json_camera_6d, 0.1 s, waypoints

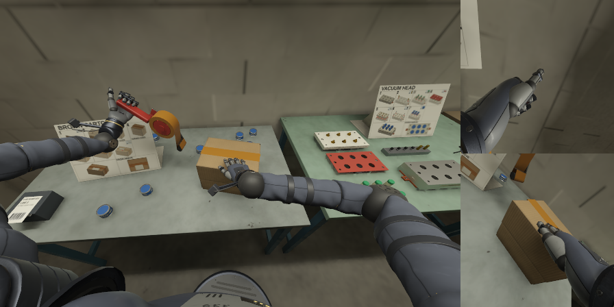R 12 119 631, -3 60 80, -24 -78 57, 29, tips 55 104 74, 27 146 95, 6 151 105, -18 144 98, -40 123 85. L -402 -252 601, 47 -85 -23, 33 41 -85, 0, tips 67 -95 80, 22 -47 74, 5 -41 69, -12 -38 67, -28 -41 69. Base. Head 9 47. Camera 1494, 0 -68 -73
{"right": {"position": [0.012, 0.119, 0.631], "rotation": [-0.971, 0.175, -0.163, -0.238, -0.784, 0.573], "gripper": 0.029, "thumb": [0.055, 0.104, 0.074], "index": [0.027, 0.146, 0.095], "middle": [0.006, 0.151, 0.105], "ring": [-0.018, 0.144, 0.098], "little": [-0.040, 0.123, 0.085]}, "left": {"position": [-0.402, -0.252, 0.601], "rotation": [-0.818, -0.331, -0.471, 0.326, 0.407, -0.853], "gripper": 0.000, "thumb": [0.067, -0.095, 0.080], "index": [0.022, -0.047, 0.074], "middle": [0.005, -0.041, 0.069], "ring": [-0.012, -0.038, 0.067], "little": [-0.028, -0.041, 0.069]}, "base": [0.000, 0.000, 0.000], "head": [0.158, 0.820]}

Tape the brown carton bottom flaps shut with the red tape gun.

{"right": {"position": [0.016, 0.092, 0.613], "rotation": [-0.970, 0.178, -0.167, -0.243, -0.748, 0.618], "gripper": 0.020, "thumb": [0.057, 0.104, 0.074], "index": [0.027, 0.146, 0.095], "middle": [0.007, 0.132, 0.120], "ring": [-0.018, 0.145, 0.098], "little": [-0.040, 0.123, 0.085]}, "left": {"position": [-0.408, -0.274, 0.582], "rotation": [-0.817, -0.331, -0.473, 0.328, 0.409, -0.852], "gripper": 0.000, "thumb": [0.066, -0.096, 0.080], "index": [0.023, -0.047, 0.070], "middle": [0.005, -0.042, 0.065], "ring": [-0.011, -0.039, 0.063], "little": [-0.028, -0.041, 0.067]}, "base": [0.000, 0.000, 0.000], "head": [0.149, 0.819]}
